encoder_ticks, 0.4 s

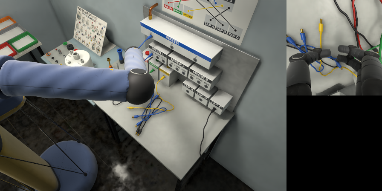R joints 79 43 -111 100 -64 -18 97, 708 -287 875, 7 -6 -100, 66 75 0, 16, tips 0 -20 159, 15 19 160, -15 19 160. Torso joints 922. Base. Camera 254 -969 1961, 35 49 -80, 76 -64 -6
2943,2541,788,3187,1324,1838,3151,16,0,-20,159,15,19,160,-15,19,160,922,0,0,2048

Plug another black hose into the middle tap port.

2949,2540,765,3223,1349,1823,3017,16,0,-20,159,15,19,161,-15,19,161,924,0,0,2048
